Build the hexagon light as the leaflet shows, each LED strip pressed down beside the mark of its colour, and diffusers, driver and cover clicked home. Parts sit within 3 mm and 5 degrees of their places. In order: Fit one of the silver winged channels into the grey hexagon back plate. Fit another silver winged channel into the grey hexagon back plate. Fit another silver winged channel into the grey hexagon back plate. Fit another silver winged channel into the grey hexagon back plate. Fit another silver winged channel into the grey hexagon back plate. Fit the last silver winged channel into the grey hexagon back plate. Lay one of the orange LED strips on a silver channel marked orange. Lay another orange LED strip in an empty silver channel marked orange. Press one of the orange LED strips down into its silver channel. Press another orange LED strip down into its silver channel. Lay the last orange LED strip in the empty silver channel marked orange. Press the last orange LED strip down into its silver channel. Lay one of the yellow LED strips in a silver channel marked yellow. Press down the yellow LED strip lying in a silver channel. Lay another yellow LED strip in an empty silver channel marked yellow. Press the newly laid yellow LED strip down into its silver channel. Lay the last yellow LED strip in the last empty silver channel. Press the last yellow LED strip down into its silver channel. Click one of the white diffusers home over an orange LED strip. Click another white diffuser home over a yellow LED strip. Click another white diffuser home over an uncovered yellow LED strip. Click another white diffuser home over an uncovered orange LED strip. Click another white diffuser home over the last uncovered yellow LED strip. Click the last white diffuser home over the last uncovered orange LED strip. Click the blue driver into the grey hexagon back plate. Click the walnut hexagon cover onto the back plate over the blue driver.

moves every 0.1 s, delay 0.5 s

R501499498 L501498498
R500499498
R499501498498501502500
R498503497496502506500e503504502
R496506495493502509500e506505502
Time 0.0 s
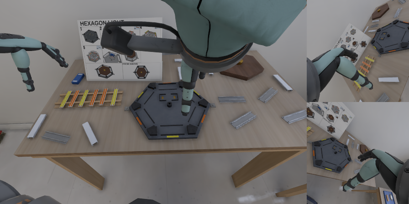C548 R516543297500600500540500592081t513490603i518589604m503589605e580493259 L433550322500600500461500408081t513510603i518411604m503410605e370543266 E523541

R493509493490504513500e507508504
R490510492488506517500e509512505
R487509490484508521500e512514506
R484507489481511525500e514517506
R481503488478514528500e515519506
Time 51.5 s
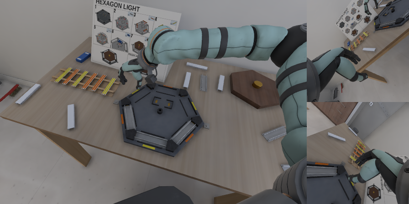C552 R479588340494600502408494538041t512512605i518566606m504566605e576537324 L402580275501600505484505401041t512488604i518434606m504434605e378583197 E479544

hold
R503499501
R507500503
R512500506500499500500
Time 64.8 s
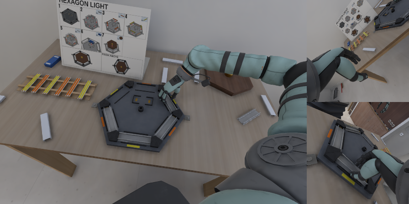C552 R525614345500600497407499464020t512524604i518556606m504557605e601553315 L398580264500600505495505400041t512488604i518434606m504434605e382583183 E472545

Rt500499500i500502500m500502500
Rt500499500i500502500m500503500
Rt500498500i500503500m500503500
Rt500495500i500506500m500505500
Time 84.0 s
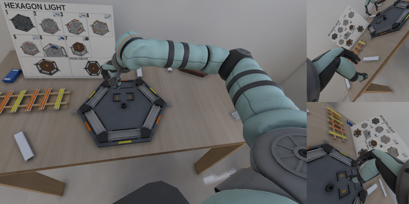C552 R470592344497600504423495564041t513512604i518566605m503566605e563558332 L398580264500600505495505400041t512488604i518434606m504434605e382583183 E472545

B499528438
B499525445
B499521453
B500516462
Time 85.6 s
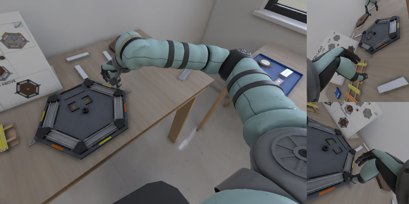C552 R470592344497600504423495564041t513512604i518566605m503566605e563558332 L398580264500600505495505400041t512488604i518434606m504434605e382583183 E472545

R515500507
R521501511500499500500
R528500516
R534500520500499500500
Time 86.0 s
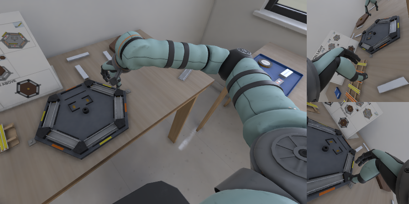C552 R470592344497600504423495564041t513512604i518566605m503566605e563558332 L398580264500600505495505400041t512488604i518434606m504434605e382583183 E472545

R537502522
R537503524500499500500
R536503523500498500500
R536503521
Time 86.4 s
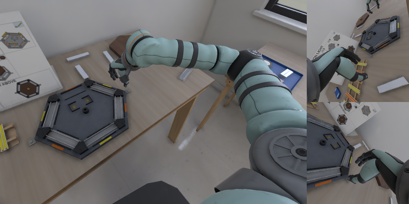C552 R477593349497600504423495563041t513512604i518566605m503566605e570558331 L398580264500600505495505400041t512488604i518434606m504434605e382583183 E472545

R535502521500499500500
R535502521500499500500
R537503521500499501500
R539506522500499500500
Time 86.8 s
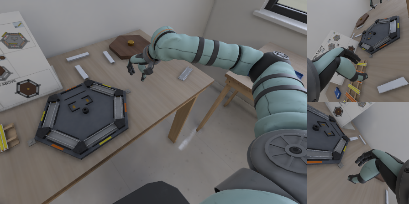C552 R493594359496600504422495562041t513512604i518566605m503566605e584556326 L398580264500600505495505400041t512488604i518434606m504434605e382583183 E472545

R538506522500499500500
R537505521500499500500
R536505521
R535507521500499500500
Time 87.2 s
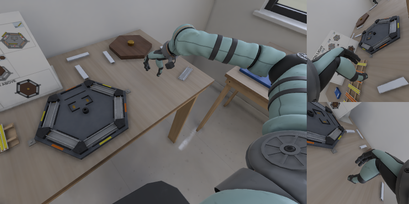C552 R509596368496600503420495560041t513512604i518566605m503566605e594553321 L398580264500600505495505400041t512488604i518434606m504434605e382583183 E472545

R536509521501498500500
R535510521
R532511520500499499500
R528512517
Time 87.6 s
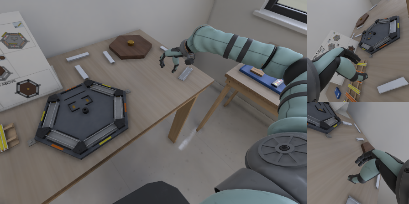C552 R526599378495600503420495559041t513512604i518566605m503566605e600551316 L398580264500600505495505400041t512488604i518434606m504434605e382583183 E472545

R521513513
R516514510501499500500
R511513506
R508511503
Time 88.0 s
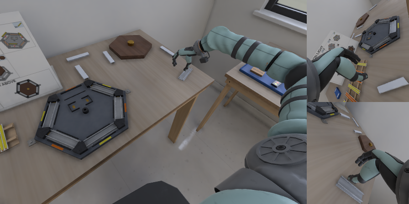C552 R542604388495600503418494557041t513512604i518566605m503566605e602554314 L398580264500600505495505400041t512488604i518434606m504434605e382583183 E472545

R504507501
R501504500
R500502499
R500500499
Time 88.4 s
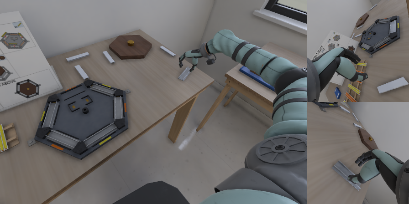C552 R551611394495600503417494556041t513512604i518566605m503566605e600559315 L398580264500600505495505400041t512488604i518434606m504434605e382583183 E472545

R500499499
hold
hold
E508500
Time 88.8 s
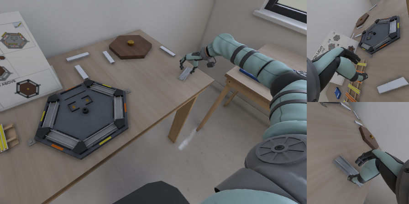C552 R552614395495600503417494556041t513512604i518566605m503566605e599562315 L398580264500600505495505400041t512488604i518434606m504434605e382583183 E472545

E531501
E564502
E594503
E612503
E612503
E594502
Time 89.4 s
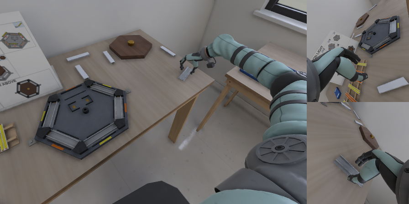C552 R553615395495600503418494557041t513512604i518566605m503566605e599562314 L398580264500600505494505400041t512488604i518434606m504434605e381583184 E472545

E561501
hold
hold
hold
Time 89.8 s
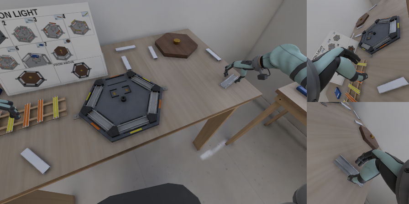C554 R606614367497600505442494581041t513512604i518566605m503566605e622562276 L416579297502600505461505408041t512488604i518434606m504434605e373582227 E492546

hold
hold
hold
hold
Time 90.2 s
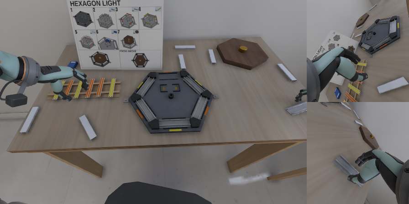C554 R645614326498600506471494595041t513512604i518566605m503566605e631562234 L442579320503600504433505426041t512488604i518434606m504434605e379582268 E511546

R500500499
R500503500
R499503500
R499502500500501500500
R499502500
R499501500
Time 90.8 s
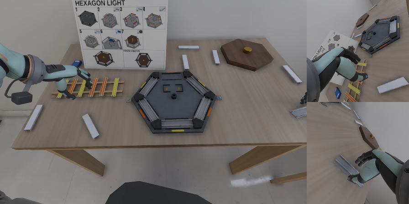C554 R646614324498600506472494596041t513512604i518566605m503566605e631562233 L443579321503600504432505426041t512488604i518434606m504434605e379582269 E512546

hold
R500500499
R500500499
R499500500
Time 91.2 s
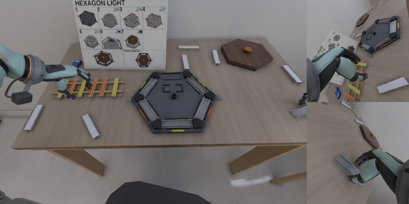C554 R646616324498600505473494596041t513512604i518566605m503566605e630563233 L443579321503600504432505426041t512488604i518434606m504434605e379582269 E512546

R499500500
R499500499
hold
R500498499
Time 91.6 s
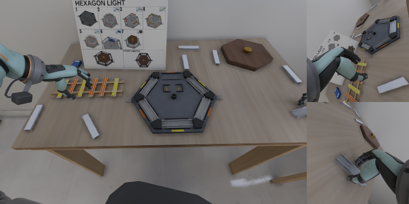C554 R646617324498600505473494596041t513512604i518566605m503566605e630563233 L443579321503600504432505426041t512488604i518434606m504434605e379582269 E512546

hold
hold
hold
hold
hold
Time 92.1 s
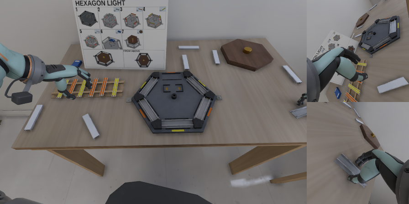C554 R646617325498600505473494596041t512512604i518566605m503566605e630564234 L443579321503600504432505426041t512488604i518434606m504434605e380582270 E512546

Rt500506500i500495500m500494500
Rt500512500i500489500m500489500
Rt500512500i500489500m500488500
Rt500502500i500499500m500499500
Rt501505498i500497499m500498499
Rt501506498
Ri499496499m500497499
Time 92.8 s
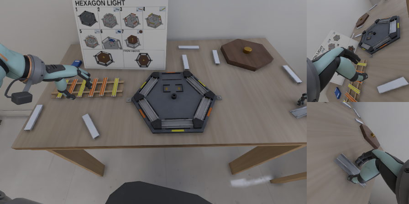C554 R646617325498600505473494596040t513513604i518565605m503565605e630564234 L443579321503600504432505426041t512488604i518434606m504434605e379582269 E512546

hold
Ri500496500
hold
hold
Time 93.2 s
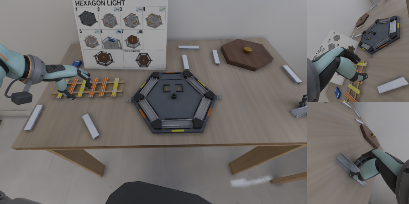C554 R646617325498600505473494596024t513521604i518557605m503558605e630564234 L443579321503600504432505426041t512488604i518434606m504434605e379582269 E512546

R499494499
R497490500
R492485502
R486480504
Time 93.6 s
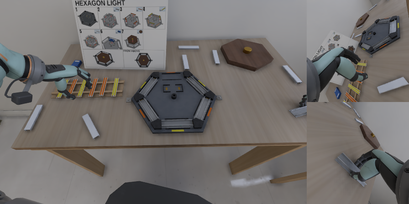C554 R646617325498600505473494596021t513523604i518556605m503557605e630564234 L443579321503600504432505426041t512488604i518434606m504434605e379582269 E512546

R476479508500501501500
R468481511500502501500
R463483513500503501500
R460486514t499505499
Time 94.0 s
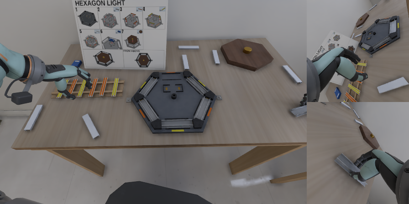C554 R645615325498600505473494596021t513523604i518556605m503557605e630563233 L443579321503600504432505426041t512488604i518434606m504434605e379582269 E512546

R459488514500502501500
R459490513500503501500
R458492514500502501500
R458493514500502501500
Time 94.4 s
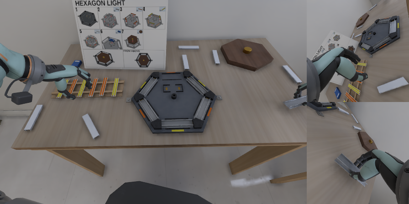C554 R634607329498600505475494597021t513523604i518556605m503557605e631558234 L443579321503600504432505426041t512488604i518434606m504434605e379582269 E512546

R459495514500502501500
R460496515500502501500
R460496515500502501500
R460496514500503501500
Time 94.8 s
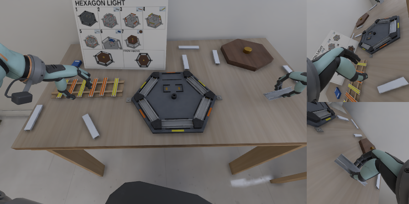C554 R616603336497600505479494598021t512523604i518556605m503557605e630556238 L443579321503600504432505426041t512488604i518434606m504434605e379582269 E512546

R460497514
R459498515500502501500t501506499i499496499
R459498515500503501500
R459498514
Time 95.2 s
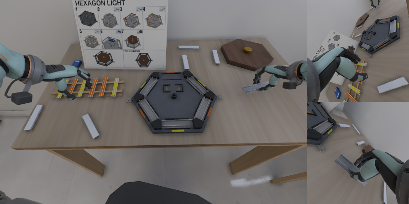C554 R597601343496600505483495598021t512523604i518556605m503557605e627558247 L443579321503600504432505426041t512488604i518434606m504434605e379582269 E512546

R459498514500502501500
R459499513500503501500
R459499513501503501500
R460499513
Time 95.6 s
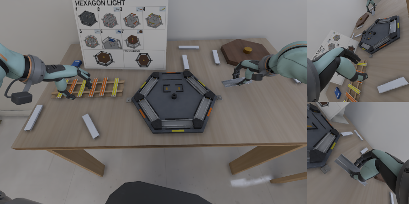C554 R579601350495600504487495599021t512523604i518556605m503557605e621560259 L443579321503600504432505426041t512488604i518434606m504434605e379582269 E512546

R460499514500502501500
R459501514500503501500
R459502514
R460502513501502501500
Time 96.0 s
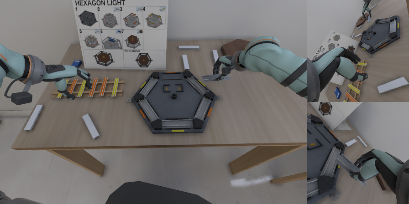C554 R561601357494600504491495599021t512523604i517556605m503557605e611562271 L443579321503600504432505426041t512488604i518434606m504434605e380582269 E512546

R463502512501503501500
R466503512e465497514
R472505510500502500500
R478505508
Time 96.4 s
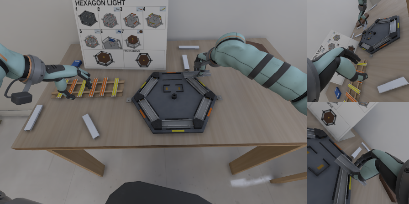C554 R542602364493600504494496600021t512523604i517556605m503557605e597564281 L443579321503600504432505426041t512488604i518434606m504434605e380582269 E512546

R484505506501501501500
R489506503
R494506501
R498505500
